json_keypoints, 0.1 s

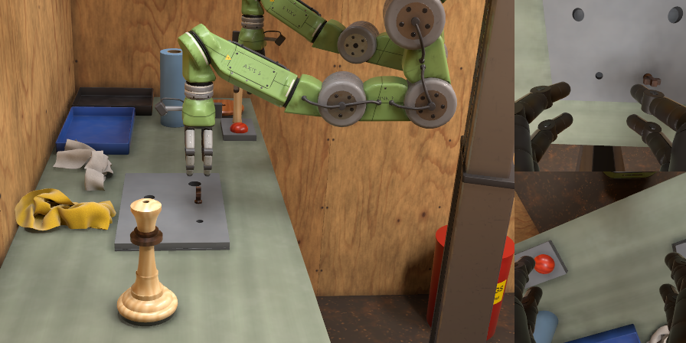R 504 -227 217, 0 0 -100, 0 100 0, 126, tips 18 -74 147, 18 74 147, -18 74 147, -18 -74 147. L 496 248 158, 0 1 -100, 35 -94 -1, 60, tips 18 38 147, 18 -38 146, -18 -38 147, -18 38 146. Base. Camera 47 1624 735, 21 -90 -38, -97 -24 4
{"right": {"points": [504.3, -226.5, 336.9, 504.2, -299.6, 217.0, 504.2, -153.5, 216.9], "thumb": [18.4, -73.8, 146.7], "index": [18.4, 73.6, 146.7], "middle": [-18.4, 73.6, 146.7], "ring": [-18.4, -73.6, 146.7]}, "left": {"points": [495.7, 247.1, 277.8, 509.7, 210.6, 157.5, 481.5, 285.3, 158.1], "thumb": [18.1, 37.9, 146.6], "index": [18.4, -38.0, 146.3], "middle": [-18.4, -37.7, 146.7], "ring": [-18.4, 37.6, 146.4]}, "base": [0.0, 0.0, 0.000]}

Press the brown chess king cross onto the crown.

{"right": {"points": [504.1, -226.4, 336.8, 504.1, -299.4, 216.8, 504.1, -153.3, 216.8]}, "left": {"points": [500.0, 204.0, 256.1, 513.2, 166.1, 136.3, 486.2, 240.8, 136.0], "thumb": [18.1, 37.6, 146.6], "index": [18.4, -37.7, 146.3], "middle": [-18.4, -37.9, 146.7], "ring": [-18.4, 37.8, 146.4]}, "base": [0.1, 0.0, 0.000]}
